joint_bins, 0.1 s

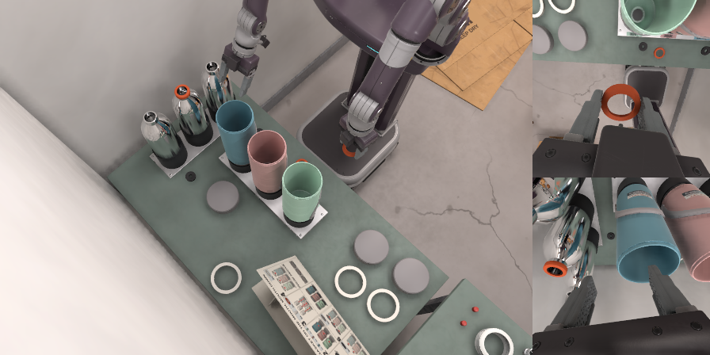R joints -2 29 15 118 1 -9 -8, 495 -174 421, 46 1 -89, -14 99 -6, 70. L joints 6 28 1 120 -1 31 -14, 411 227 456, 0 1 -100, -15 -99 -1, 50. Torso joints 837. Base. Camera 904 447 1574, -22 -27 -94, -71 70 -4

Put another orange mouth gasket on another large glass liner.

121 126 132 131 132 113 126 190 122 130 126 125 129 132 122 108 128 128 128 128
